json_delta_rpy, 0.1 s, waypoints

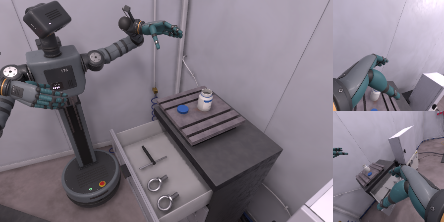R 358 -38 546, -31 80 -52, 92 38 4, 96, tips 15 -12 123, 21 106 124, 4 106 125, -13 107 122, -28 104 102. L 371 447 672, 90 16 -40, 0 -93 -37, 96, tips 15 12 123, 21 -106 124, 4 -106 125, -13 -107 122, -28 -104 102. Camera 1119 -20 1017, -64 41 -65, 50 86 4

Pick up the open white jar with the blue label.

{"right": {"position": {"x": 0.0, "y": 0.1, "z": 0.2}}, "left": {"position": {"x": 18.4, "y": 29.2, "z": -34.8}, "rotation": {"roll": 1.6, "pitch": 3.5, "yaw": 6.5}}}
